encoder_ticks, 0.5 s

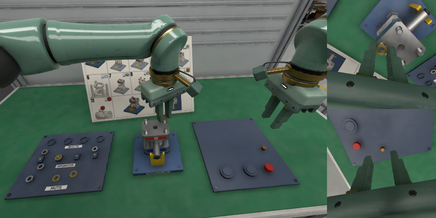R joints 125 59 -105 110 -113 111 -81, 469 -295 142, 0 0 -100, 100 8 0, 30. L joints 116 10 -98 85 -108 104 -104, 500 -3 125, 0 0 -100, -58 82 0, 19. Torso joints 260. Base. Camera 183 0 434, 75 0 -67, 0 -100 0
3471,2721,849,3301,765,3311,1123,30,3363,2158,935,3014,821,3232,867,19,260,0,0,2048

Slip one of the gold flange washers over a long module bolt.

3471,2721,849,3301,765,3311,1123,30,3356,2158,933,3018,817,3225,873,13,260,0,0,2048
